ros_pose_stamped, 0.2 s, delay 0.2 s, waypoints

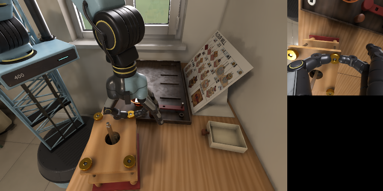R 689 76 1000, 0 0 -100, 74 67 0, 16, tips 0 -22 156, 30 95 177, 0 18 158, -30 95 177. Camera 912 -141 1364, -46 60 -66, 81 59 -3
pose: {position: {x: 0.6893, y: 0.0763, z: 0.9999}, orientation: {x: 0.405, y: 0.914, z: 0.000, w: 0.002}}
gripper: {position: 0.0164}
thumb: {thumb_x: 0.0000, thumb_y: -0.0218, thumb_z: 0.1563}
index: {index_x: 0.0303, index_y: 0.0949, index_z: 0.1765}
middle: {middle_x: 0.0000, middle_y: 0.0180, middle_z: 0.1578}
ring: {ring_x: -0.0303, ring_y: 0.0949, ring_z: 0.1766}

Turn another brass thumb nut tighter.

pose: {position: {x: 0.6889, y: 0.0753, z: 1.0003}, orientation: {x: 0.478, y: 0.878, z: -0.001, w: 0.002}}
gripper: {position: 0.0015}
thumb: {thumb_x: 0.0000, thumb_y: -0.0088, thumb_z: 0.1494}
index: {index_x: 0.0303, index_y: 0.0948, index_z: 0.1766}
middle: {middle_x: 0.0000, middle_y: -0.0035, middle_z: 0.1458}
ring: {ring_x: -0.0303, ring_y: 0.0948, ring_z: 0.1766}
